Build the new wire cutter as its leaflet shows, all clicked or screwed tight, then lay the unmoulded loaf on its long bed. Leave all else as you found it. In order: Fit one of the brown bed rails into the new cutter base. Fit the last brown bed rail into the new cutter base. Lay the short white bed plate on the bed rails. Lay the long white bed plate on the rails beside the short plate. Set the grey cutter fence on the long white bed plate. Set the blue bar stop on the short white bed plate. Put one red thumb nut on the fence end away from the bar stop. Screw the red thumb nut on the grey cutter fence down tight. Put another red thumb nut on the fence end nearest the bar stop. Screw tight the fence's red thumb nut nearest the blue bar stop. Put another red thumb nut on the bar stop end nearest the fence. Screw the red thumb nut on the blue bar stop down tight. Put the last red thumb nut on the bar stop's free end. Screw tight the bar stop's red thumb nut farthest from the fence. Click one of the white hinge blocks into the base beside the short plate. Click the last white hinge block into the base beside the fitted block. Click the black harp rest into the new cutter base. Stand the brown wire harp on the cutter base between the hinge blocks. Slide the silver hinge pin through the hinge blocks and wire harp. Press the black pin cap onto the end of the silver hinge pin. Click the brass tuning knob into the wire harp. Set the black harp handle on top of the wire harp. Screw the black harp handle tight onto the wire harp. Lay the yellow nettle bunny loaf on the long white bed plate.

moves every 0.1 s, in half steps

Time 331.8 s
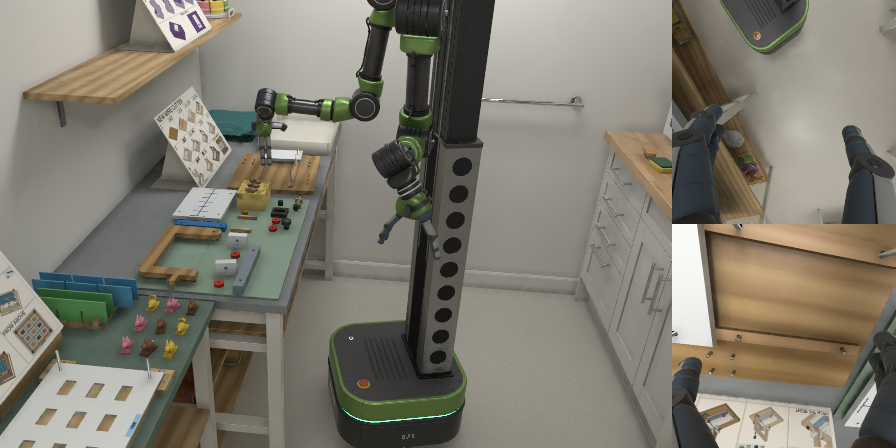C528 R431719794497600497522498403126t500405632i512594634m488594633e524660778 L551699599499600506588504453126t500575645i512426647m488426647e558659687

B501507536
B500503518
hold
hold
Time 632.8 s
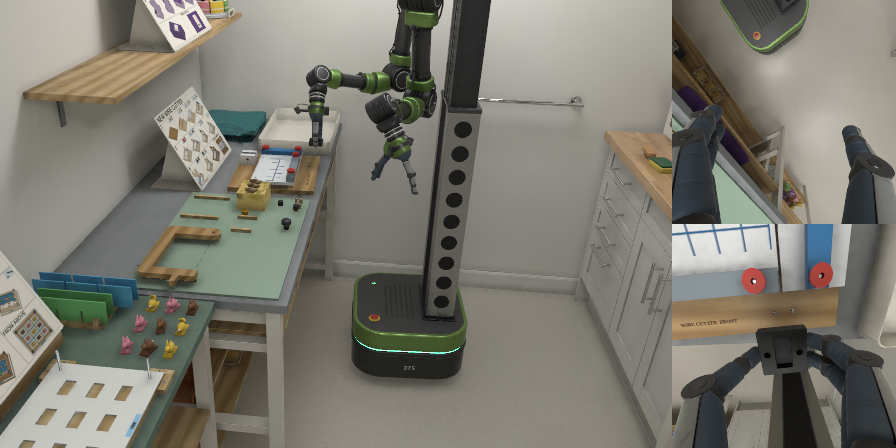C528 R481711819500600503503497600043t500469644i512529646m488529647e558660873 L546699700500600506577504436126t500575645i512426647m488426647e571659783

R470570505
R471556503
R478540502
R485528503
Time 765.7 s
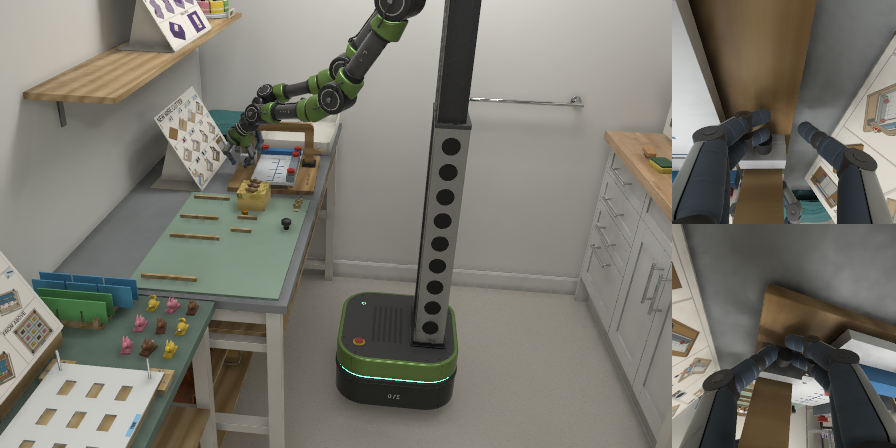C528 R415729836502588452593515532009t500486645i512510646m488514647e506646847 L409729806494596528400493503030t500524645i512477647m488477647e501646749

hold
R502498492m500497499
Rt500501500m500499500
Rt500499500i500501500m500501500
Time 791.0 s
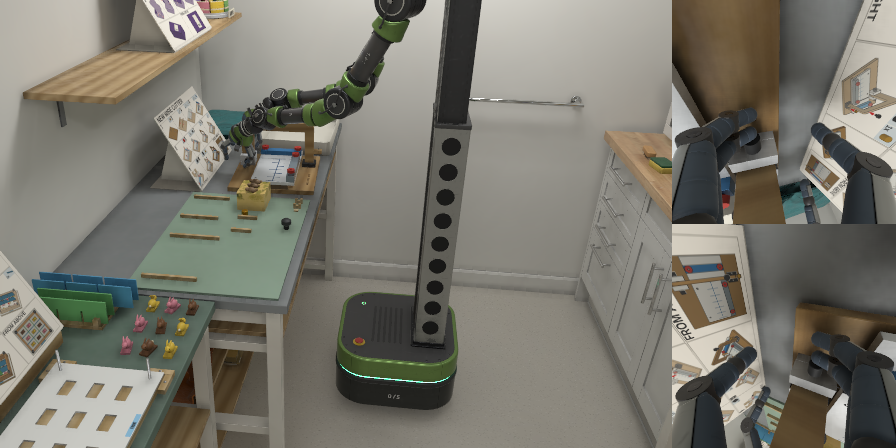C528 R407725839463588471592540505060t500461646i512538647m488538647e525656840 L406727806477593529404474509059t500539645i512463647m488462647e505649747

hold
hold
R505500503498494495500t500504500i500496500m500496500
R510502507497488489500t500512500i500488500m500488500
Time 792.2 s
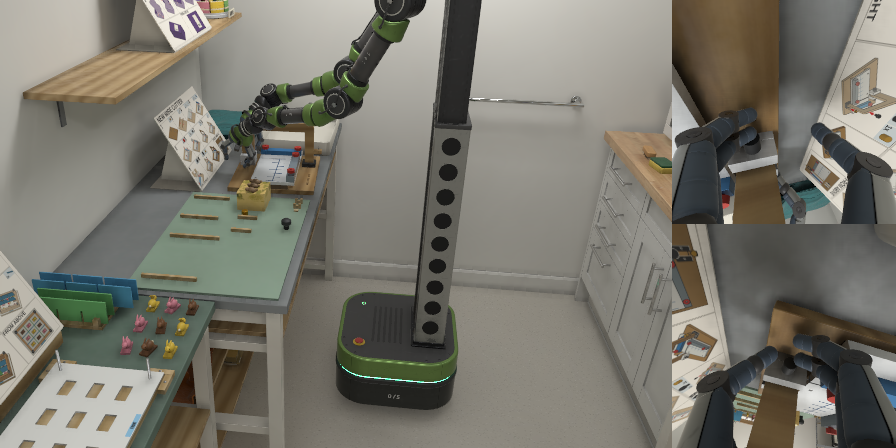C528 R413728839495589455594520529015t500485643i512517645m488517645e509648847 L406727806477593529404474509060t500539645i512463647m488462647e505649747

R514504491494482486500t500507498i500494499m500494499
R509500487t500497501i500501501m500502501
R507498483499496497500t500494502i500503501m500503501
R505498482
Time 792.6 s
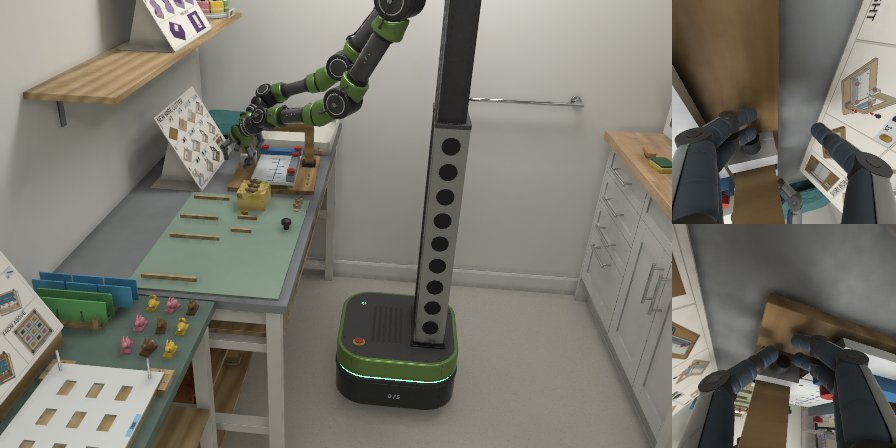C528 R414729837504588453592515536017t500483644i512517646m488518646e504644849 L406727806477593529404474509060t500539645i512463647m488462647e505649747

R503498481
R502498483
R502498488
hold
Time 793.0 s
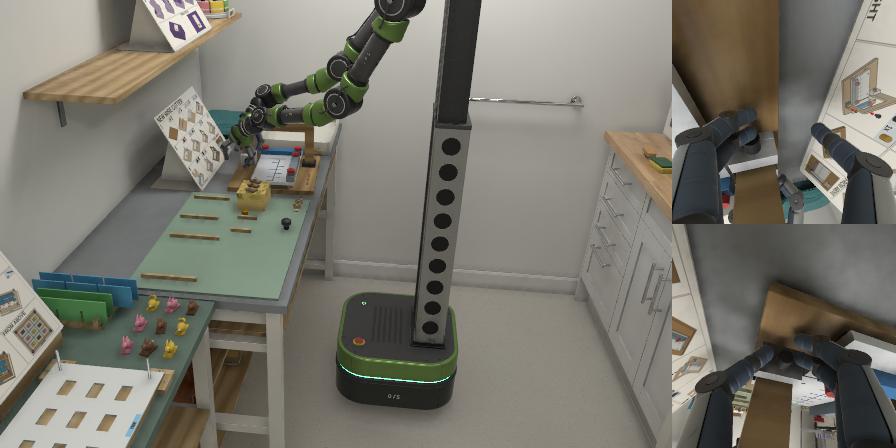C528 R414729835504588453592515536022t500480645i512519646m488519646e504645848 L406727806477593529404474509060t500539645i512463647m488462647e505649747

hold
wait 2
Rm500501501
Rt500505500i500496500m500496500
hold
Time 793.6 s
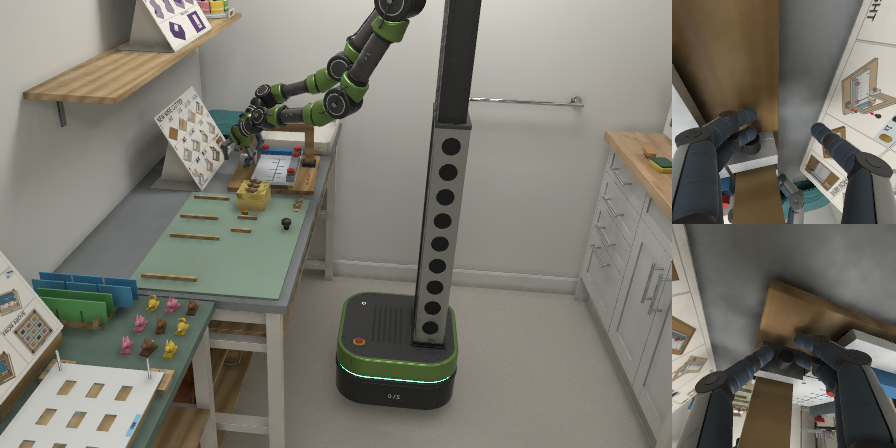C528 R414729834504588453592515536021t500480645i512519646m488519647e504645848 L406727806477593529404474509060t500539645i512463647m488462647e505649747

Rt500505500i500496500m500495500
Rt500504500i500496500m500496500
Rt500501500i500499500m500499500
hold
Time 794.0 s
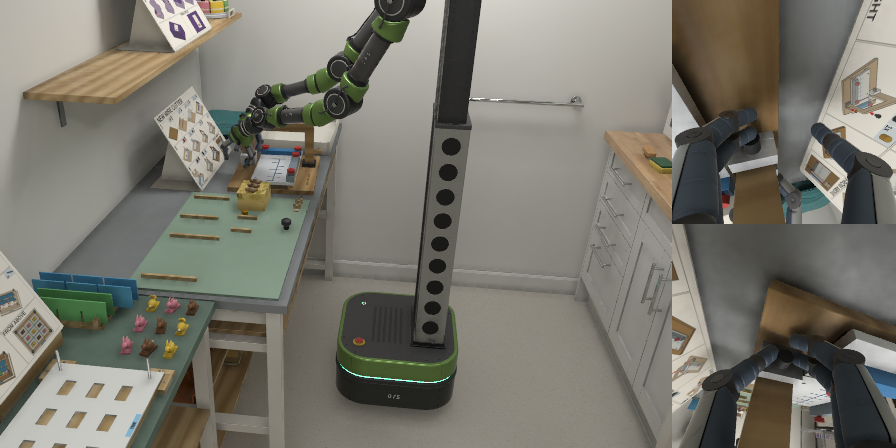C528 R415729834504588453592515536013t500485646i512514646m488515647e504645848 L406727806477593529404474509060t500539645i512463647m488462647e505649747

Rt500502499i500499500m500498499
Ri500499500
hold
hold
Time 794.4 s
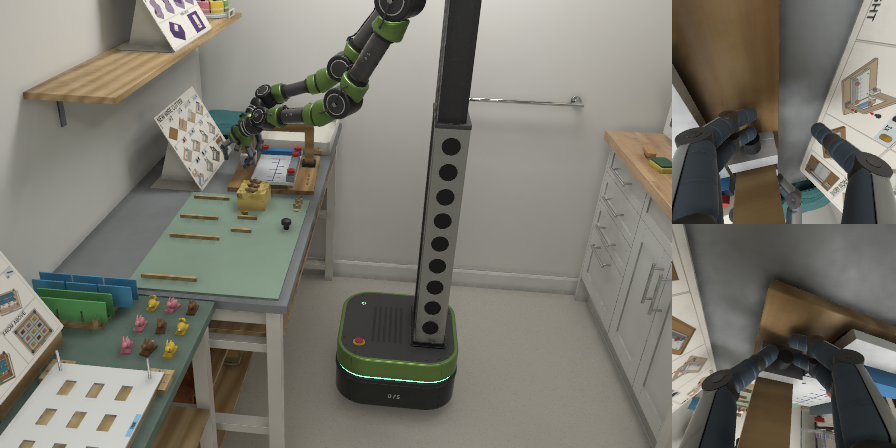C528 R415729834504588453592515536012t500485645i512514646m488515647e504645848 L406727806477593529404474509060t500539645i512463647m488462647e505649747

R502498501
R503498504
hold
R503496504 L502496501
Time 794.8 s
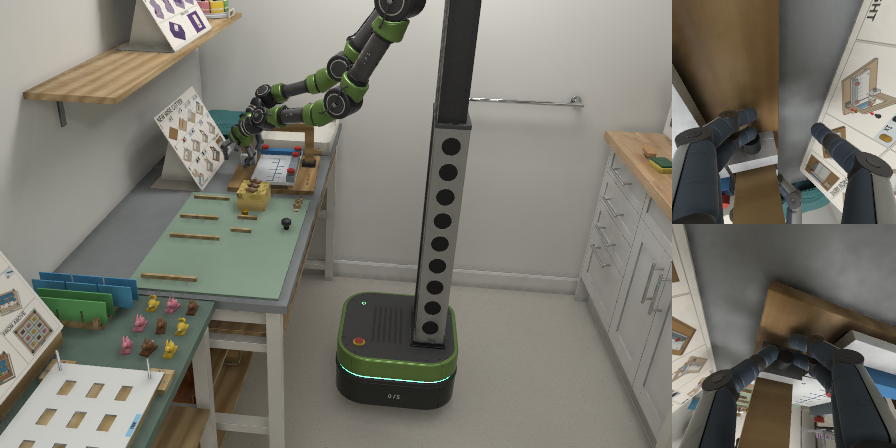C528 R415729835504588453592515536012t500485645i512514646m488515647e504645848 L406727806477593529404474509060t500539645i512463647m488462647e505649747

R502496505
hold
R503498504
hold
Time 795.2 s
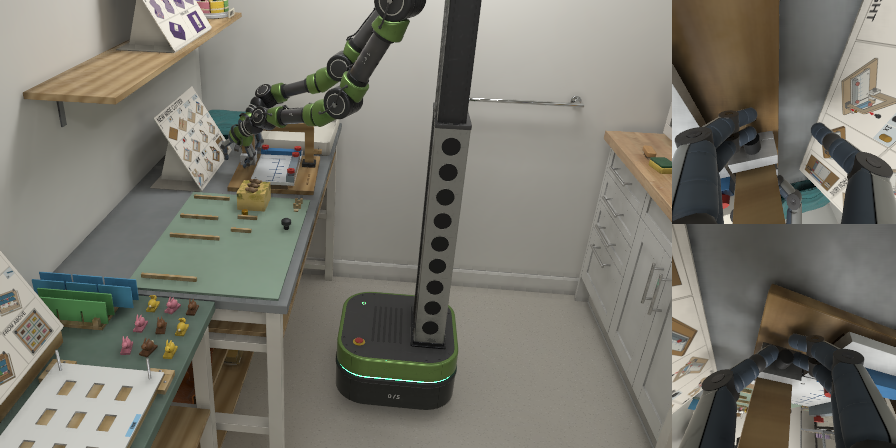C528 R414729836504588453592515536012t500485645i512514646m488515647e504645848 L406727806477593529404474509060t500539645i512463647m488462647e506649747

hold
hold
R503498504t500504499i500498499m500495499
R503498508t500507498i500495499m500493498
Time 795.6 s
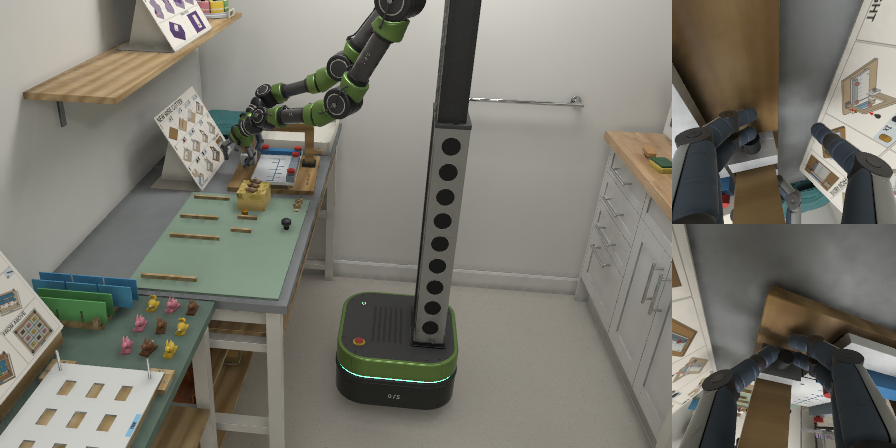C528 R414729836504588453592515536011t500486645i512513646m488515647e504645848 L406727806477593529404474509060t500539645i512463647m488462647e506649747

R502498513t500508497i500495498m500492497
R503496515m500491497
R503496520i500498499
R503498520m500490497
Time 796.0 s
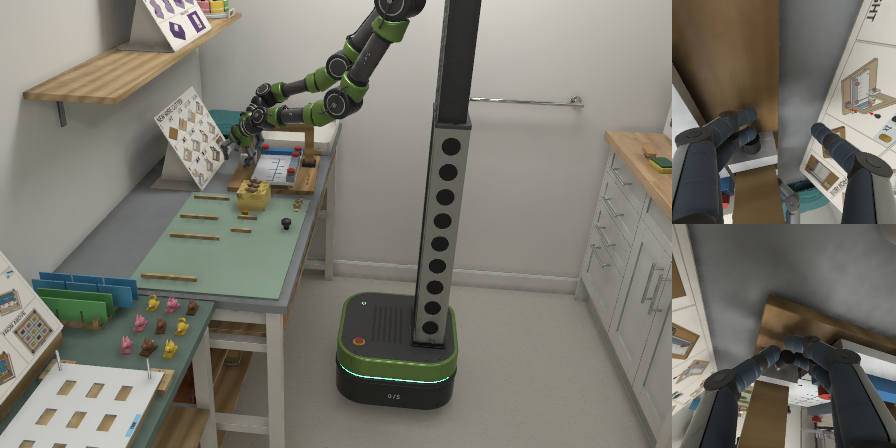C528 R415729839504588453592515536007t500488644i512509644m488515647e503644849 L406727806477593529404474509060t500539645i512463647m488462647e506649747

R504498522
R504498522t500505498
Rt500505499m500491497
Rt500504499m500492497
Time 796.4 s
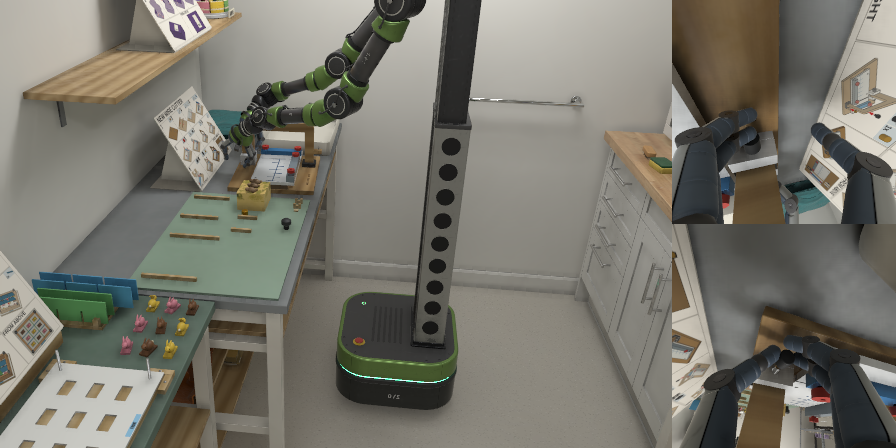C528 R415729842504588453592515536007t500488645i512508644m488515647e502643851 L406727806477593529404474509060t500539645i512463647m488462647e506649747

Ri500501500
Rt500503499i500502501m500493498
Rt500502499m500494498
Rt500501500i500502501m500495498
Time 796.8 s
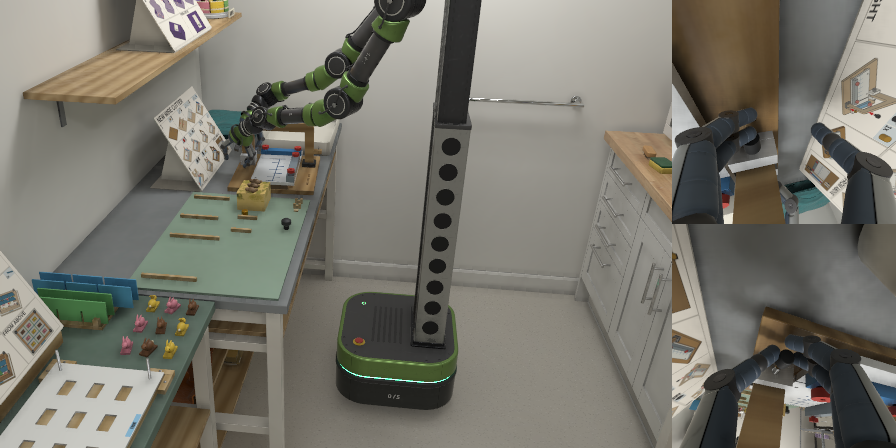C528 R415729842504588453592515536008t500487645i512510645m488515647e502643851 L406727806477593529404474509060t500539645i512463647m488462647e506649747

Ri500502501
hold
hold
Rt500502499i500501500m500496499
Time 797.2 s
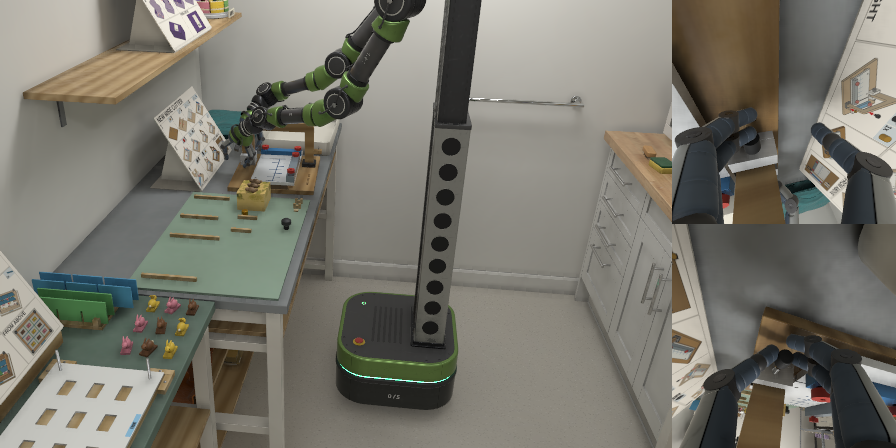C528 R415729842504588453592515536010t500486646i512511646m488515647e502643851 L406727806477593529404474509060t500539645i512463647m488462647e506649747

Ri500502500m500497499
Rt500501499
Rt500502499i500501500m500496499
Rt500505498i500498499m500494498
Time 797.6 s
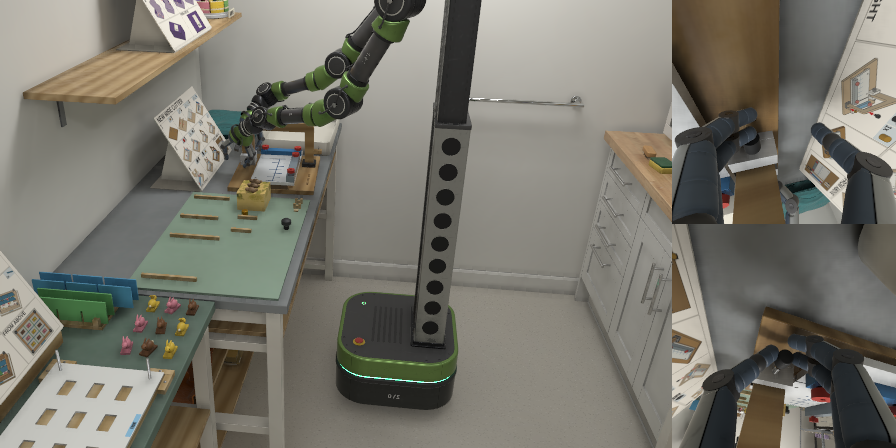C528 R415729842504588453592515536011t500486645i512513646m488515647e502643851 L406727806477593529404474509060t500539645i512463647m488462647e506649747

Rt500508497i500495499m500492497
hold
Rm500491497
R504496493
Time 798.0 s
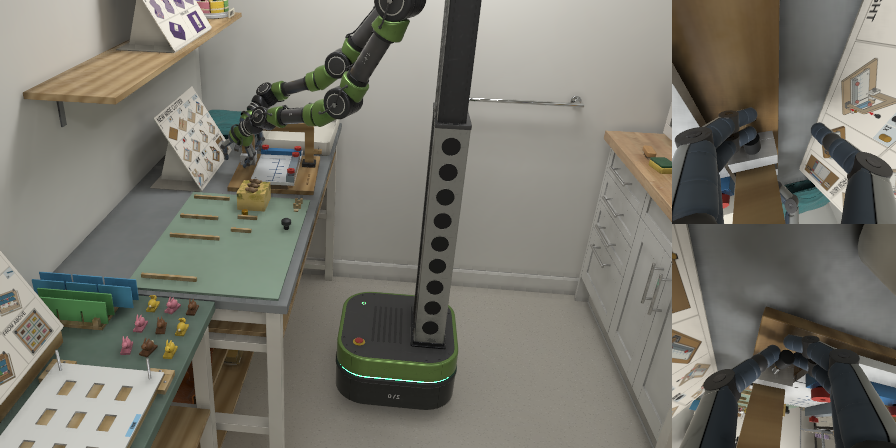C528 R415729842504588453592515536007t500488645i512508645m488515647e502643851 L406727806477593529404474509060t500539645i512463647m488462647e506649747

R502496483t500504499i500501500m500493498
R503498477t500503499
R502498474t500502500i500502501m500494498
R503498477i500502501
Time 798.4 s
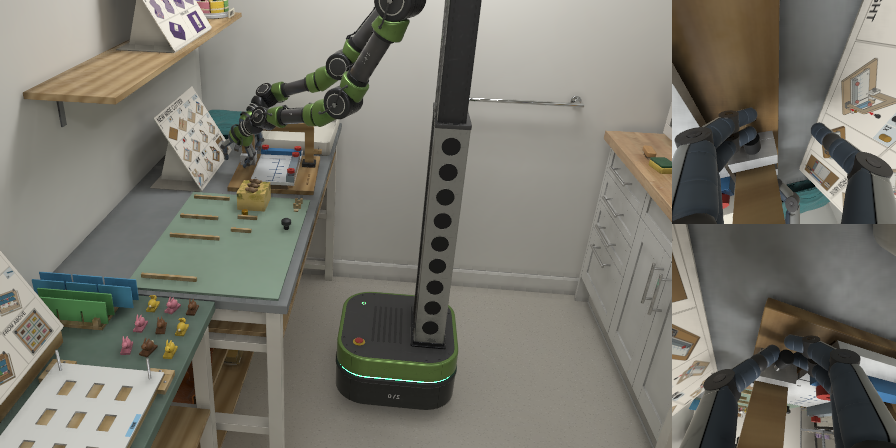C528 R415729839504588453592515536008t500487645i512509645m488515647e503644850 L406727806477593529404474509060t500539645i512463647m488462647e506649747

R504498479t500502500i500502501
R502498483t500502499i500502500m500496498
R503498486t500501500m500496499
Ri500502500m500497499
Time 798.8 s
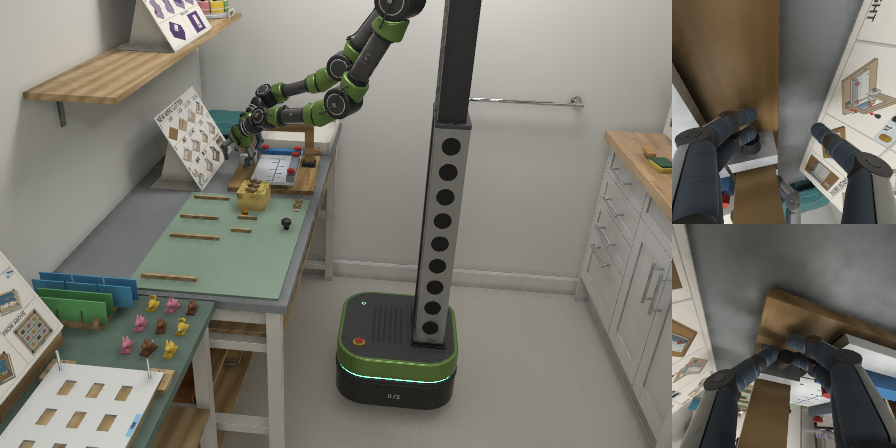C528 R415729836504588453592515536010t500486646i512511645m488515647e504645848 L406727806477593529404474508060t500539645i512463647m488462647e506649747

R503498495
Rt500502499
hold
hold
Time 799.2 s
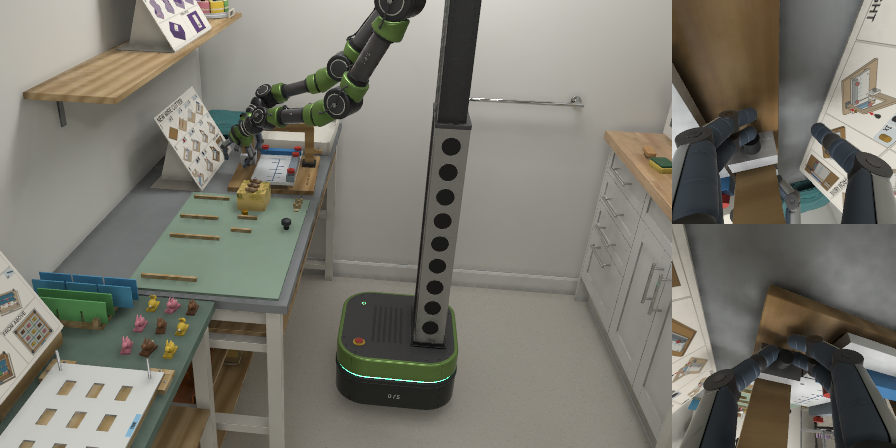C528 R415729836504588453592515536011t500486646i512512646m488515647e504645848 L406727806477593529404474508060t500539645i512463647m488462647e506649747

R502496496t500503499i500499500m500496499
Rt500505498i500498500m500494498
R503496495
R503498495
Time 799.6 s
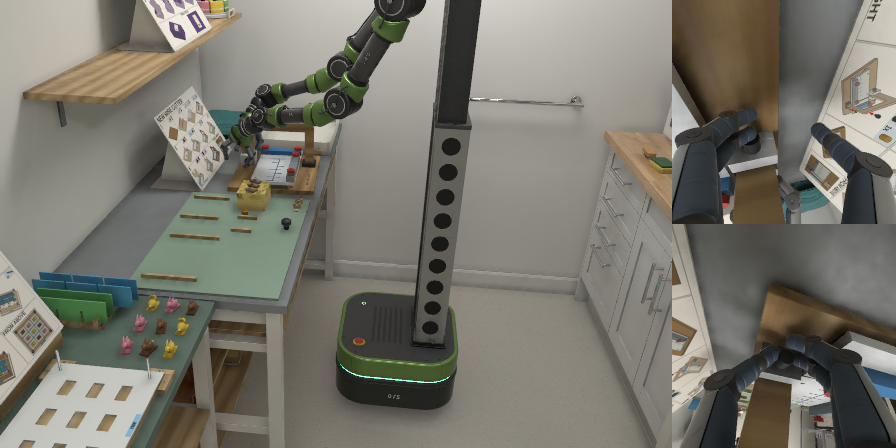C528 R415729835504588453592515536009t500487645i512511646m488515647e504645848 L406727806477593529404474508060t500539645i512463647m488462647e506649747

Rt500503499
Rm500495498 Lm500501500
Rt500502499i500501500
Rm500495499
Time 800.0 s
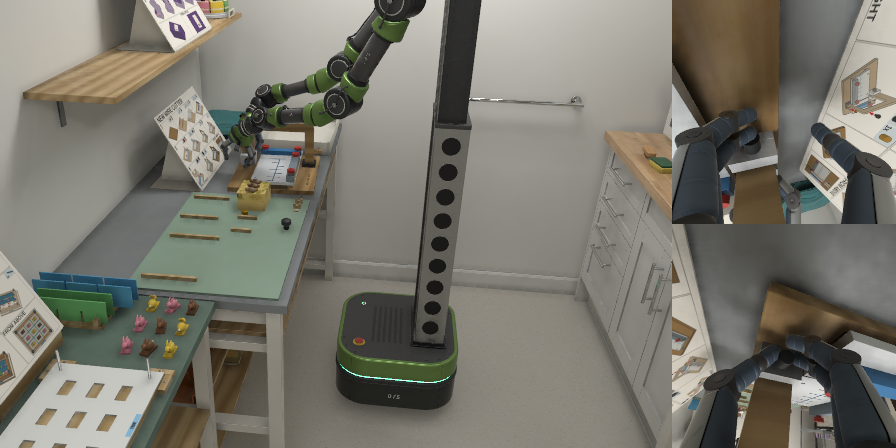C528 R415729835504588453592515536009t500487645i512511646m488515647e504645848 L406727806477593529404474509060t500539645i512463647m488462647e506649747

Rt500502500
Rt500504499i500499500m500494498
Rt500505498i500498499m500493497
R503498495t500504499i500499500m500494498
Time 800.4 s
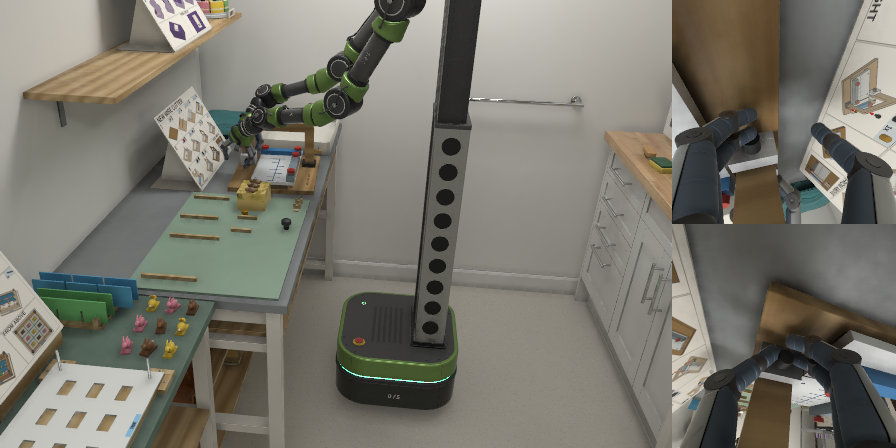C528 R415729835504588453592515536008t500487645i512510645m488515647e504645848 L406727806477593529404474509059t500539645i512463647m488462647e506649747

R501498494t500503499m500495498
Rt500502500i500501501m500495499
Rm500496499
Rt500501500i500501501
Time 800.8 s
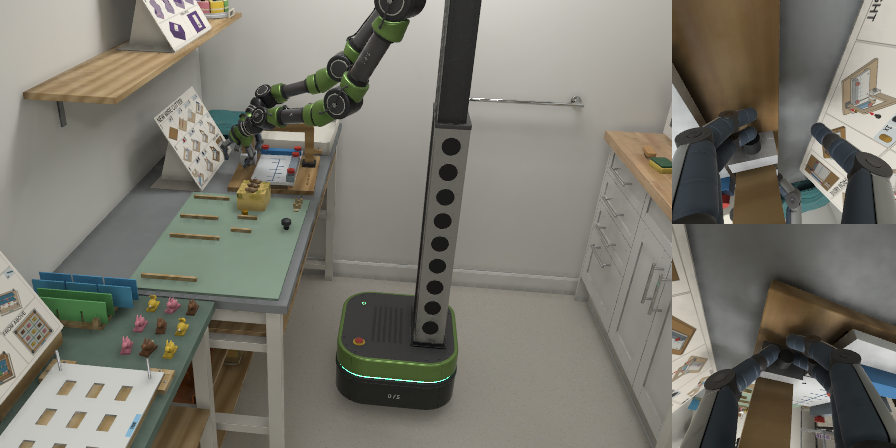C528 R414729834504588453592515536010t500487646i512511646m488515647e504645847 L406727806477593529404474509059t500539645i512463647m488462647e506649747

Ri500501500m500496499
Ri500501500
Ri500501500m500497499
R504496497
R503496495i500501500
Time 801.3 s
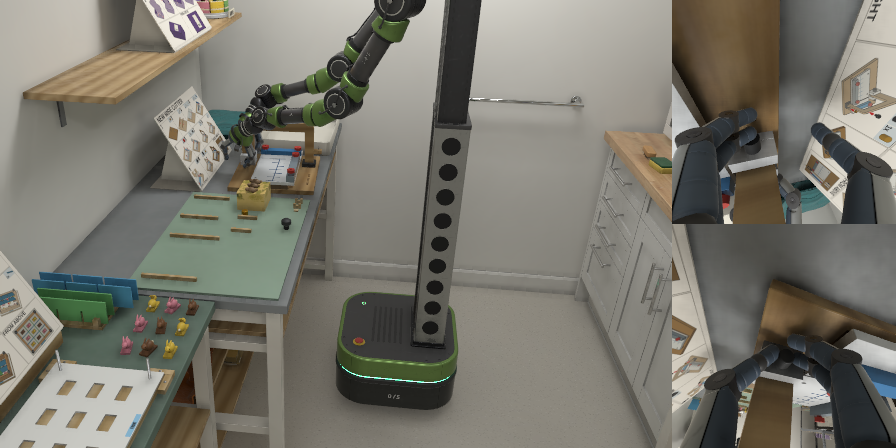C528 R414729834504588453592515536010t500486646i512512646m488515647e504645847 L406727806477593529404474509059t500539645i512463647m488462647e506649747

Rt500501499 Lm500500501
Lm500500501
R504498497 Lm500499500
Lm500500499
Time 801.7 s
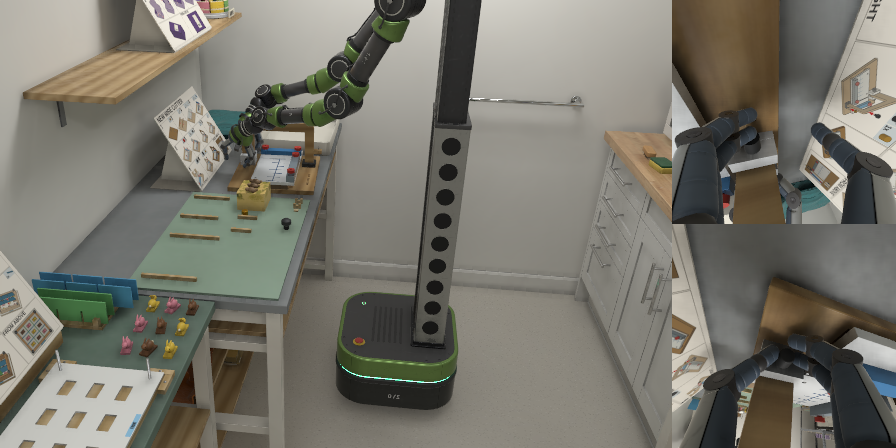C528 R414729834504588453592515536011t500486645i512513646m488515647e504645847 L406727806477593529404474509060t500539645i512463647m488462647e506649747

R503498499t500502500i500499500m500495499
Rt500503499i500498499m500494498
Rt500504499
R502498496t500503499m500495498
Rt500502499
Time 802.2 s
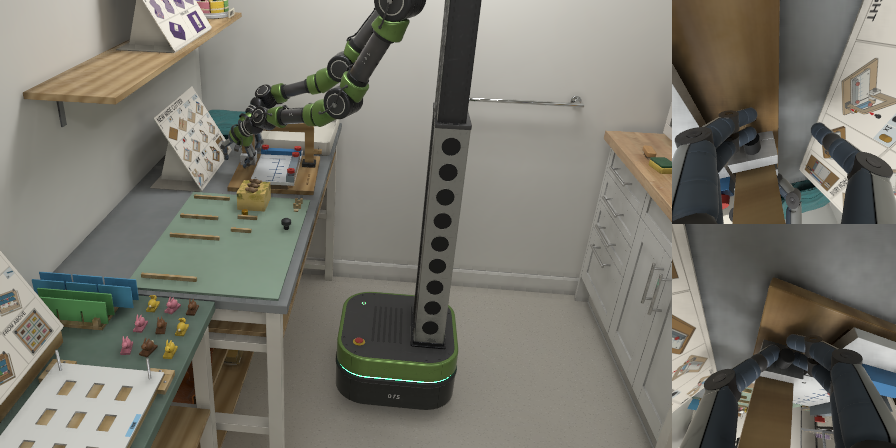C528 R414729834504588453592515536009t500487645i512511646m488515647e504645847 L406727806477593529404474508060t500539645i512463647m488462646e506649747

Rt500501500i500501501m500496499
Lm500500501
hold
Rm500496499
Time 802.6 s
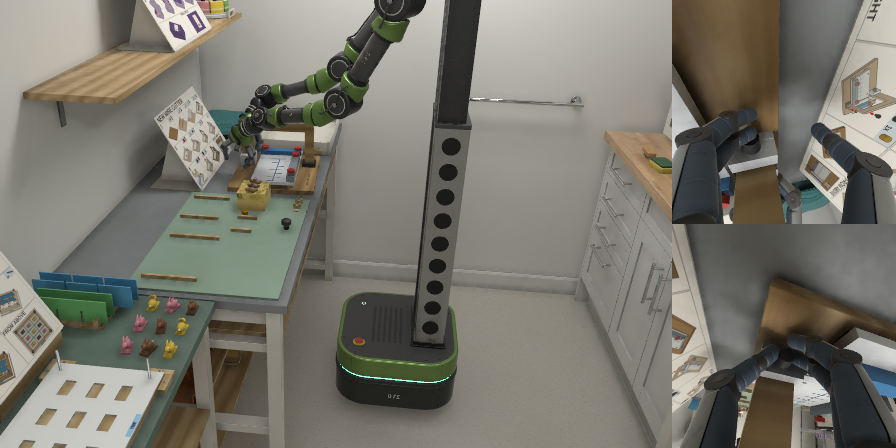C528 R414729834504588453592515536010t500487646i512512646m488515647e504645847 L406727806477593529404474509060t500539645i512463647m488462647e506649747

hold
R504498497t500502499m500495498
Rt500504498i500497499m500493498 L502496496
R503498499t500505498 L501496494
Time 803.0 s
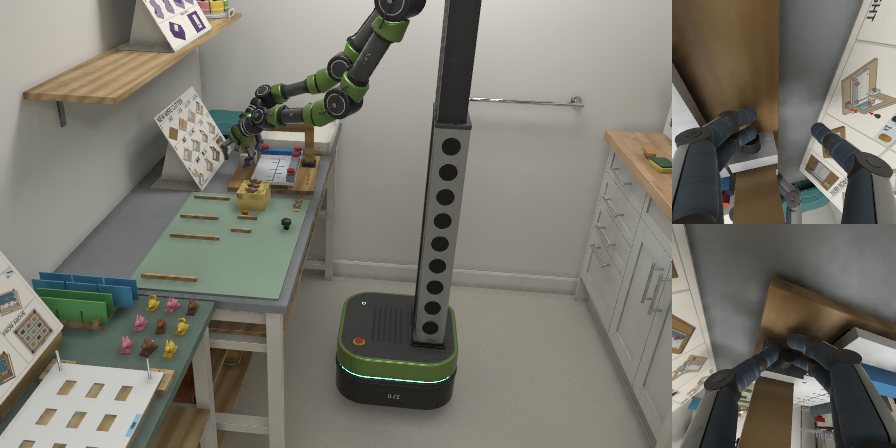C528 R414729834504588453592515536009t500487645i512511646m488515647e504645847 L406727806477593529404474508060t500539645i512463647m488462647e506649747

Rt500506498i500496498m500491497
Rt500506498
R503496499500500500500i500498499
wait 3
R502498496t500504499
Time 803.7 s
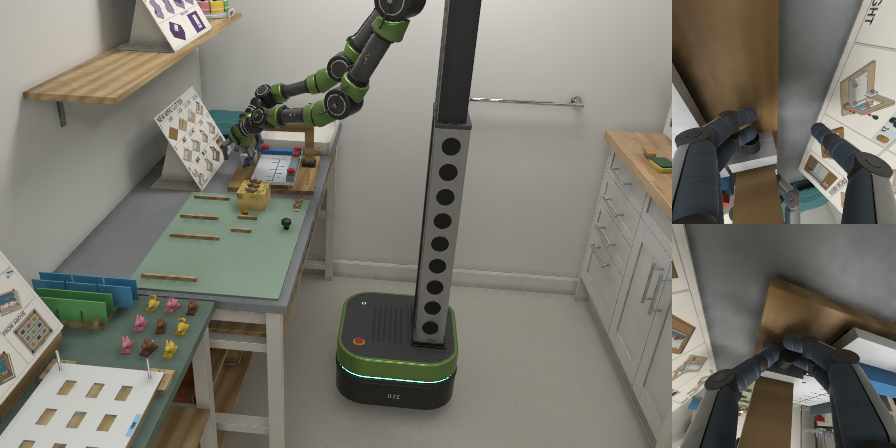C528 R414729834504588452592515536006t500488645i512508645m488515647e504645847 L406727806477593529404474508060t500539645i512463647m488462647e506650747

R503498495
hold
Ri500501500m500493497
Rt500504499i500501501 Lm500500499
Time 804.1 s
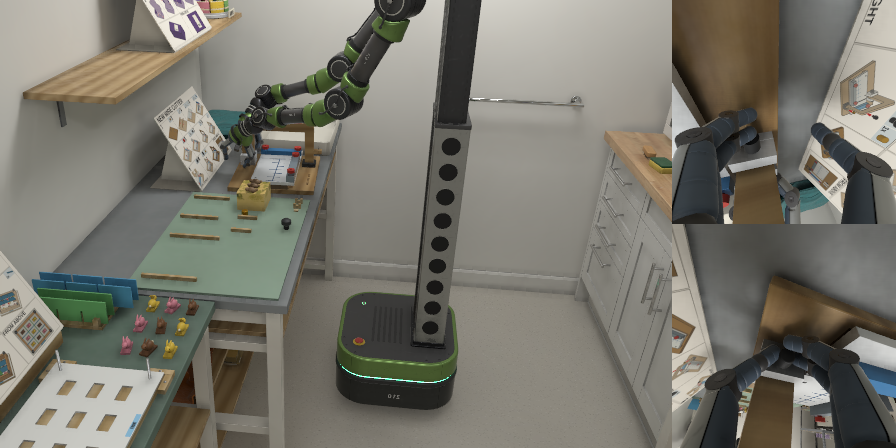C528 R414729834504588453592515536007t500488645i512508644m488515647e504645847 L406727806477593529404474508060t500539645i512463647m488462647e506650747

Rt500503499i500502501m500494498
hold
hold
R502498496t500502499
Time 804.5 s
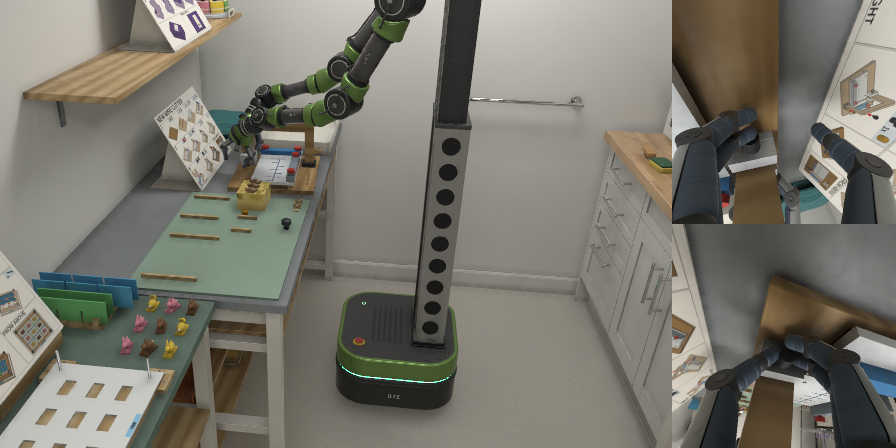C528 R414729834504588452592515536008t500488645i512510645m488515647e504645847 L406727806477593529404474508060t500539645i512463647m488462646e506650747

R503498495i500501500m500494498
hold
Rt500503499i500499500m500492497
Rt500505499m500491497 Lm500500501
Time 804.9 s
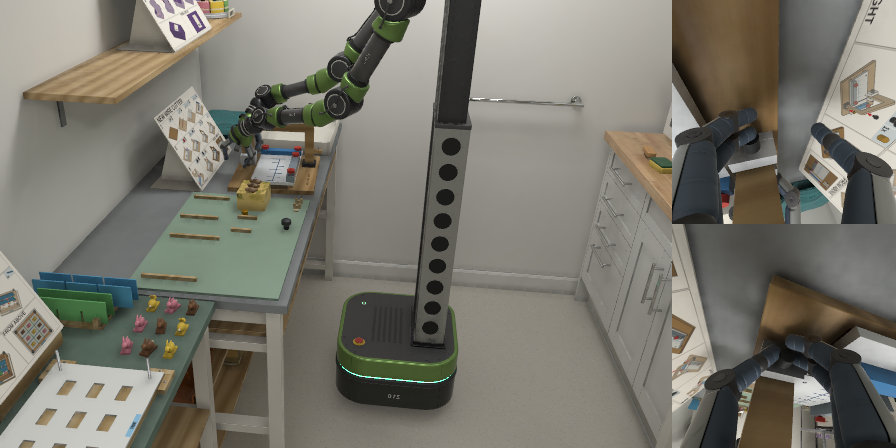C528 R414729834504588453592515536008t500488645i512510645m488515647e504645847 L406727806477593529404474508060t500539645i512463647m488462646e506650747

Rt500506498i500497499m500490496
hold
Rt500504498i500500499m500492497
Rt500502499i500502501m500493498 Lm500501500
R503496499
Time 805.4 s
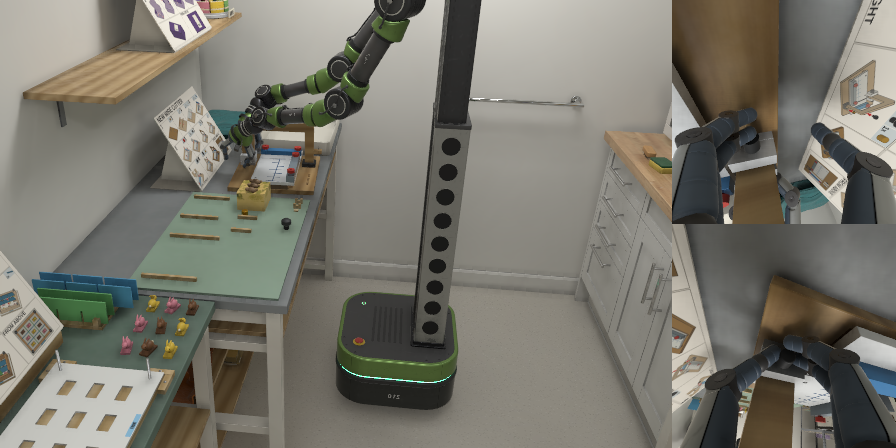C528 R414729834504588453592515536007t500488645i512509645m488515647e504645847 L406727806477593529404474508060t500539645i512463647m488462647e506650747

R504496500t500501500i500501500m500497499
Rt500501500i500498499m500499500
R503498499t500499500i500500499m500501500
Rt500498500i500502500m500503500
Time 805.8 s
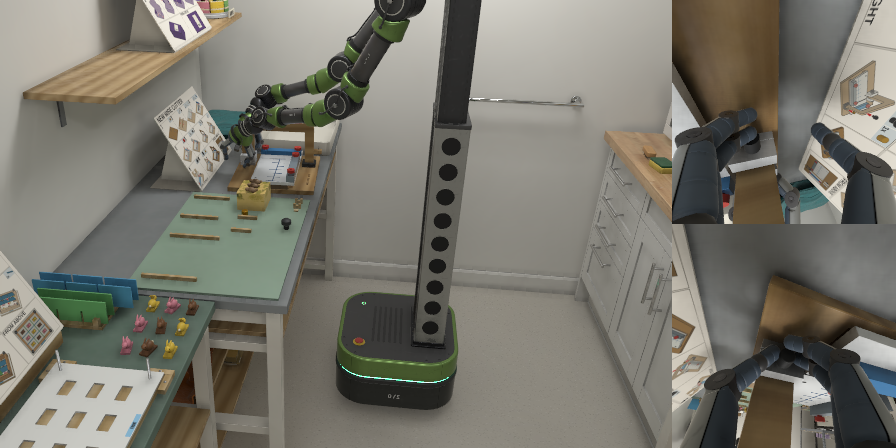C528 R415729834504588453592515536009t500487645i512509644m488517647e505645847 L406727806477593529404474508059t500539645i512463647m488462647e506650747

Rt500496500i500504500m500504500
Rt500493500i500506501m500505499
Rt500492500i500507501m500502499
Rt500492501m500500499
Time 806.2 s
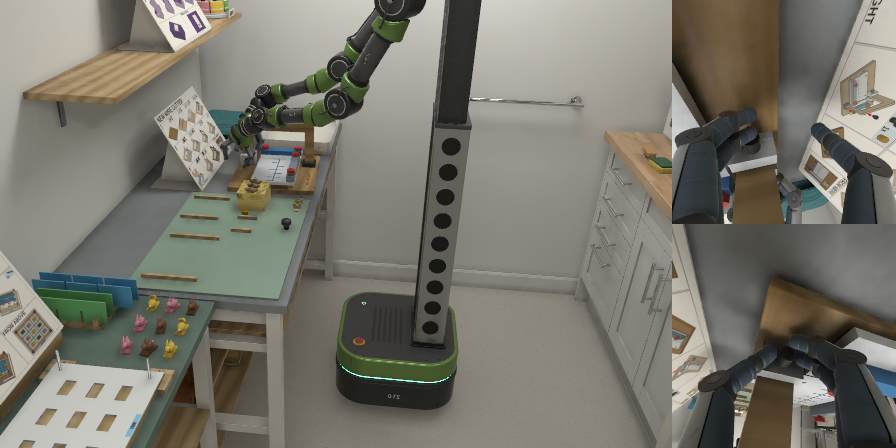C528 R414729834504588453592515536017t500483644i512515645m488519646e504645847 L406727806477593529404474508059t500539645i512463647m488462647e506650747

Rt500493501i500504501
Ri500503501m500500501
R503496504t500491501i500504501m500503501
R502496514m500504501
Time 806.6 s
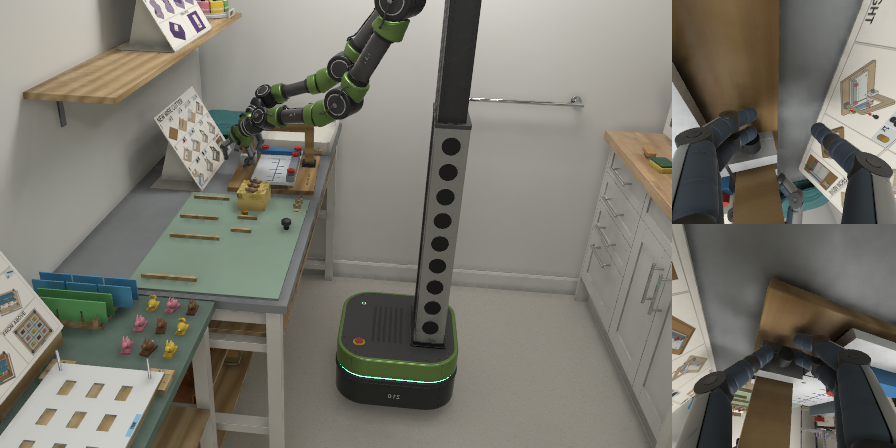C528 R415729835504588453592515536024t500478645i512519646m488519647e504645847 L406727806477593529404473508059t500539645i512463647m488462647e506650747

R501496523501502503500t500484501i500509500m500512500
R499496529502506505500t500482500i500517500m500522499
R496494525505514512500t500488500i500516500m500524499
R492490516508520515500t500495500
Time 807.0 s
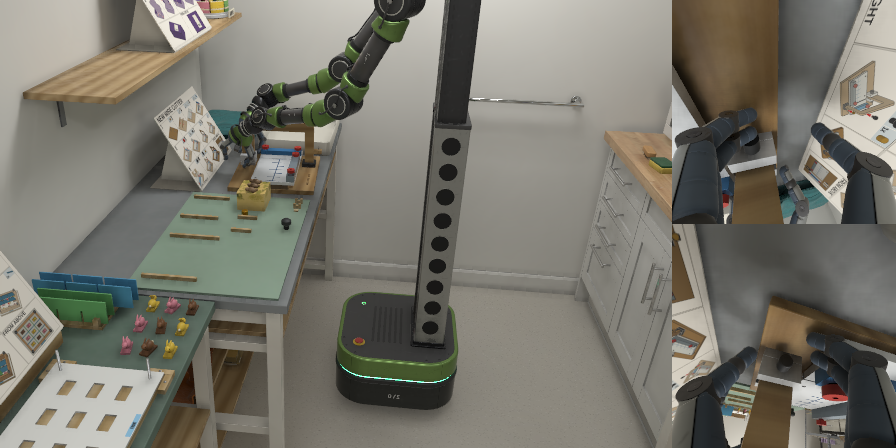C528 R413729839499589454593518532060t500461645i512534647m488540646e506646848 L405727806477593529404474508059t500539645i512463647m488462647e506650747

R490488506510524521500m500504500
R488486501510526521500m500497500 L504498497
R487488500509528522500
R484488501510528523500i500501500
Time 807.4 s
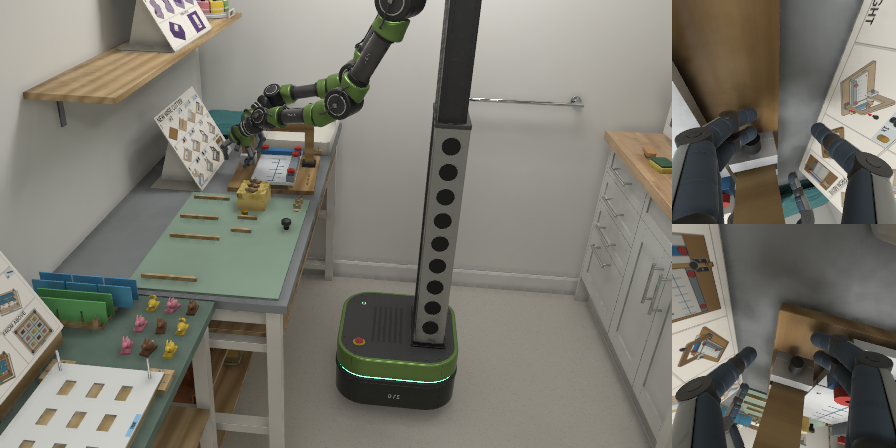C528 R411727840481590460594528519061t500461646i512537646m488540646e515651845 L406727806477593529404474508059t500539645i512463647m488462647e506650747

R484488501510528523500
R485486499510528523500
R488488496508524520500
R495492493505516512500
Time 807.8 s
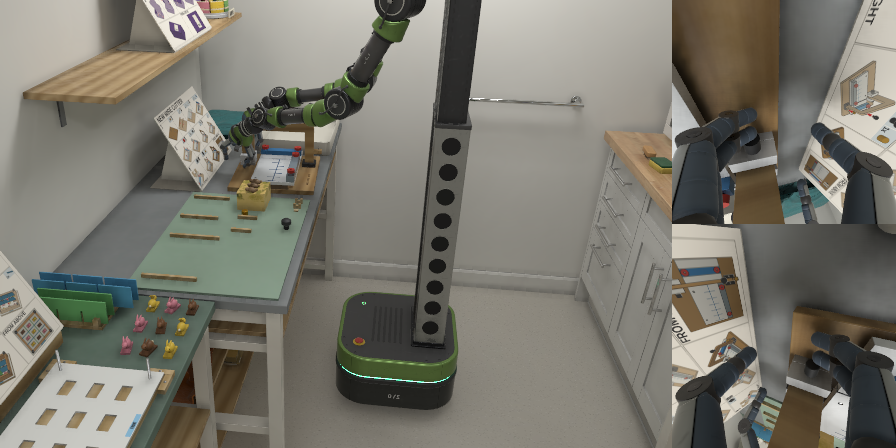C528 R408725840465589469592538506061t500461646i512538646m488539646e523655841 L406727806477593529404474508059t500539645i512463647m488462647e506650747

R498496490503508506500
hold
R500498496
hold
hold
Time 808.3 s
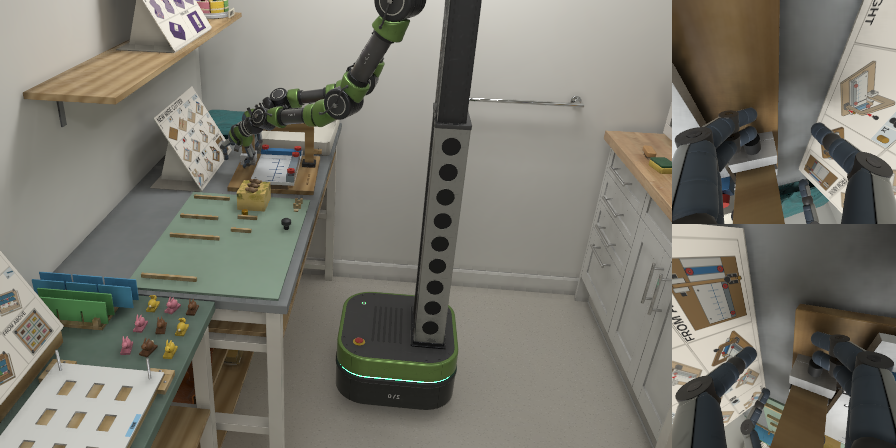C528 R407725839463588471592540505061t500461646i512538646m488539646e525655840 L406727806477593529404474508059t500539645i512463647m488462647e506650747

R502496496
hold
R503498495 L502498501
R503498495
R503498495 L503498504
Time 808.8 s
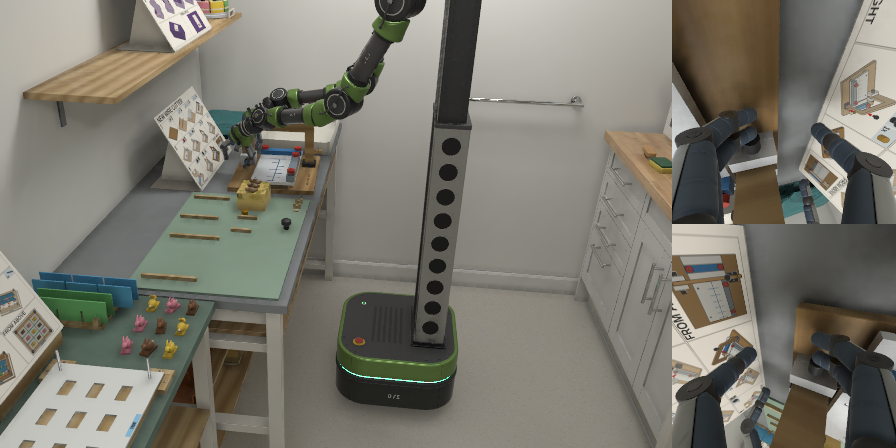C528 R407725839463588471592540505061t500461646i512538646m488539646e525656840 L406727806477593529404473508059t500539645i512463647m488462647e506649747

R503498495 L503498504
hold
R502498496m500499501
L502496501m500499499
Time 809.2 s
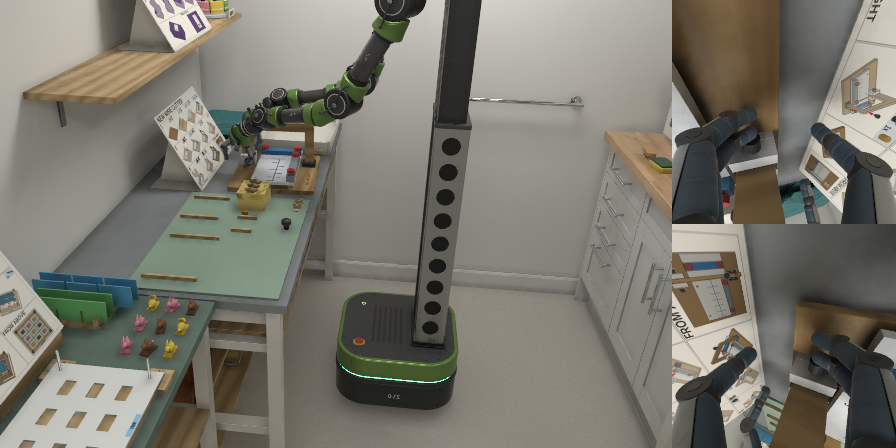C528 R407725839463588471592540505061t500461646i512538646m488539646e525656840 L406727806477593529404474508059t500539645i512463647m488463647e506649747

hold
Rm500499500
Rm500499500
hold
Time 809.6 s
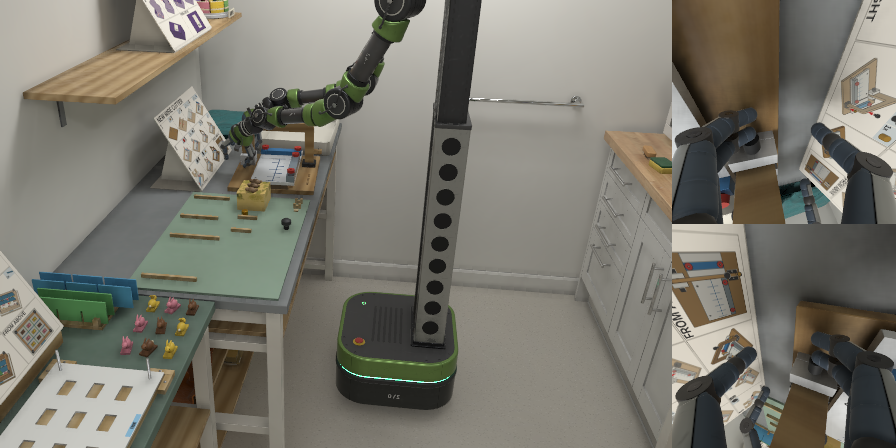C528 R407725839463588471592540505060t500461646i512538646m488538647e525656840 L406727806477593529404474508060t500539645i512463647m488461646e506649747

R502498496m500499500 L501496503m500500501
R503498495 L502496505
R501498494 Lm500501501
hold
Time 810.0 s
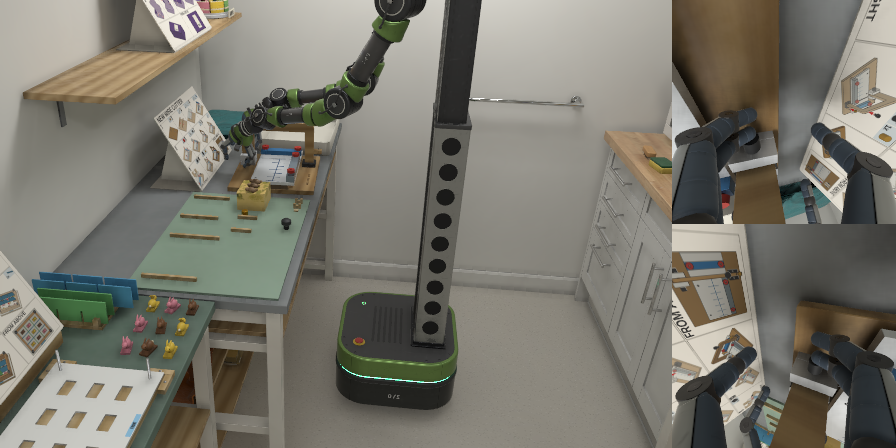C528 R407725838463589472592540505060t500461646i512538646m488538647e525656840 L406727806477593529404474509060t500539645i512463647m488461647e506649747

Rm500499500
hold
Lm500501500
hold
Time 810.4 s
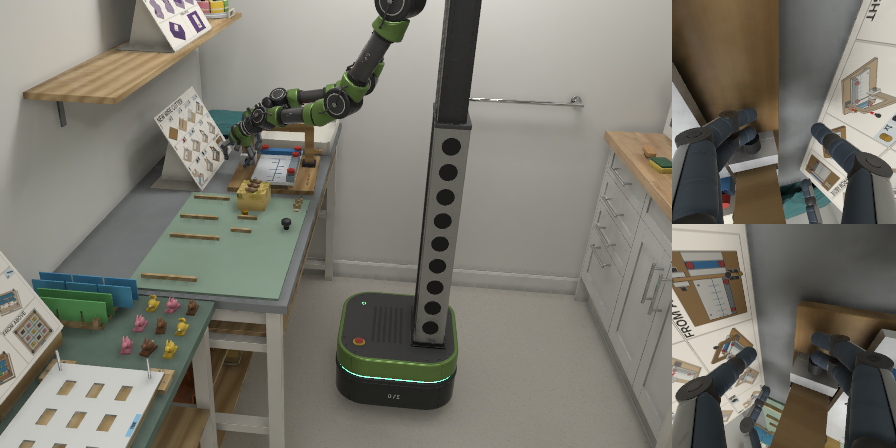C528 R407725838463589472592540506060t500461646i512538646m488538647e525655840 L406727806477593529404474509060t500539645i512463647m488461647e505649747

hold
R502500492 L501496507
R503500490 L500496509
Lm500502500
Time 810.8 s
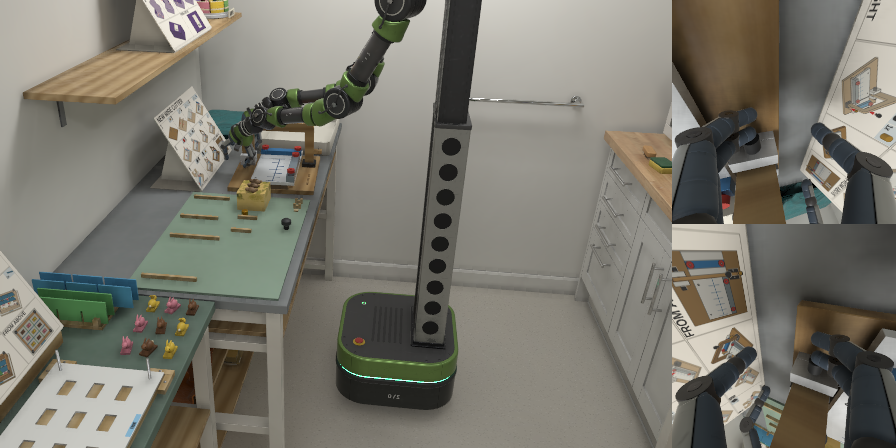C528 R407725838463589472592540506060t500461646i512538646m488538646e525655840 L406727806477593528404474509060t500539645i512463647m488461646e505649748

R503500490
hold
hold
hold
R501500489m500501500 L501494512m500502501
